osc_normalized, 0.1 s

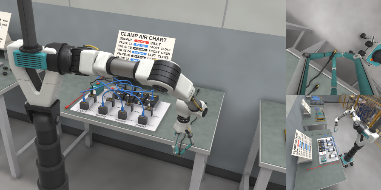R 123 -657 851, 0 0 -100, 1 100 0, 4, tips 0 -13 197, 4 5 195, -3 5 195. Base. Camera -1025 -636 1803, 86 14 -48, 18 -98 5

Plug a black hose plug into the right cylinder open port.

[0.000, 0.000, 0.000, 0.000, 0.000, 0.000, 0.71, 0.000, 0.000, 0.000, 0.000, 0.000, 0.000, 0.000, 0.000, 0.000, 0.000, 0.000, 0.000]
